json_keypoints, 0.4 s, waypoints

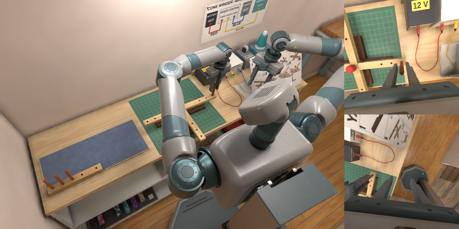R 407 -351 249, -3 14 -99, -97 -25 0, 60. L 568 -221 135, 0 0 -100, 9 -100 0, 29. Base. Camera -155 410 1101, 54 -27 -80, -42 -90 3
{"right": {"points": [411.2, -368.0, 367.7, 446.0, -341.1, 249.1, 368.2, -361.6, 248.8]}, "left": {"points": [567.9, -220.7, 255.1, 570.0, -245.4, 135.2, 565.8, -196.9, 135.0]}, "base": [0.0, 0.0, 0.000]}

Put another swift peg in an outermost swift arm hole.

{"right": {"points": [411.0, -367.7, 367.9, 446.0, -340.8, 249.2, 368.1, -361.3, 248.9]}, "left": {"points": [567.8, -219.9, 318.3, 569.9, -244.6, 198.4, 565.7, -196.1, 198.2]}, "base": [0.0, -0.1, 0.000]}
